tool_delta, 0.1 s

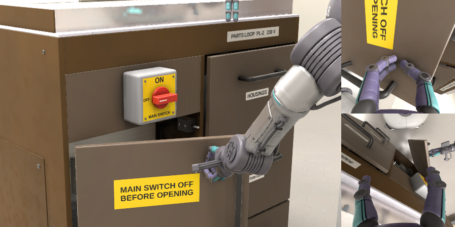R 127 84 1163, 0 100 0, -3 0 -100, 83, tips 0 -50 96, 8 49 97, -8 49 97. L 78 362 993, -31 42 85, -15 -91 40, 5, tips 0 8 96, 8 -8 97, -8 -8 97. Camera 951, 0 25 97, 100 0 0

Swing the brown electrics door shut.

R500500500 L497506514500505498501t500500500i500501500m500501500
